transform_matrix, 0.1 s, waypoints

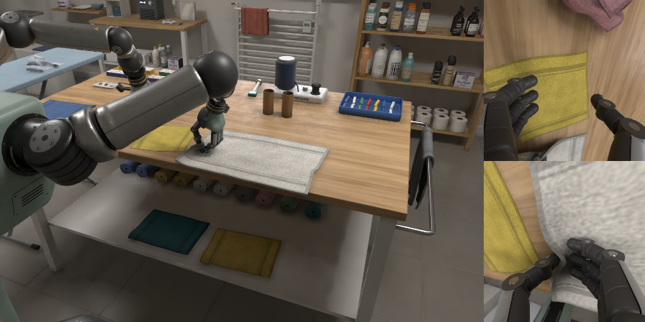R 590 -275 864, 2 35 -94, -6 -93 -35, 12, tips 0 -16 144, 23 13 146, 0 14 146, -23 13 146. L 633 -48 915, 30 0 -95, 95 1 30, 76, tips 0 48 145, 23 -46 147, 0 -46 147, -23 -46 147. Camera -398 -818 1466, 80 32 -51, 37 -93 -1
right matrix: 0.998 -0.056 0.023 0.590 -0.060 -0.934 0.351 -0.275 0.002 -0.352 -0.936 0.864; gripper: 0.012; thumb: 0.000 -0.016 0.144; index: 0.023 0.013 0.146; middle: 0.000 0.014 0.146; ring: -0.023 0.013 0.146
left matrix: -0.013 0.954 0.299 0.633 1.000 0.012 0.004 -0.048 0.000 0.299 -0.954 0.915; gripper: 0.076; thumb: 0.000 0.048 0.145; index: 0.023 -0.046 0.147; middle: 0.000 -0.046 0.147; ring: -0.023 -0.046 0.147

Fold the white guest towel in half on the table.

right matrix: 1.000 -0.020 0.021 0.590 -0.027 -0.929 0.369 -0.279 0.012 -0.369 -0.929 0.862; gripper: 0.003; thumb: 0.000 -0.009 0.141; index: 0.023 0.011 0.145; middle: 0.000 0.012 0.145; ring: -0.023 0.011 0.145
left matrix: -0.013 0.954 0.300 0.633 1.000 0.013 0.004 -0.048 0.000 0.300 -0.954 0.915; index: 0.023 -0.045 0.147; middle: 0.000 -0.045 0.147; ring: -0.023 -0.045 0.147
